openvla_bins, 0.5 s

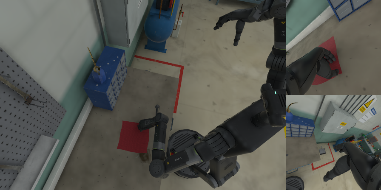R 368 -267 673, -4 48 88, -51 -77 40, 96, tips 15 -12 123, 21 106 124, 4 106 125, -13 107 122, -28 104 102. L 13 240 1184, -4 47 88, 100 -2 6, 30, tips 14 -24 125, 21 -69 125, 4 -69 125, -13 -69 122, -28 -71 109. Camera 1169, 4 -48 -88

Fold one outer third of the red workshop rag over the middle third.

128 128 128 128 128 128 255 128 128 128 128 128 128 128 128 128 128 128 128 128 128 128 123 127 127 128 128 128 32 128 123 128 128 134 128 128 134 128 128 136 128 129 135 128
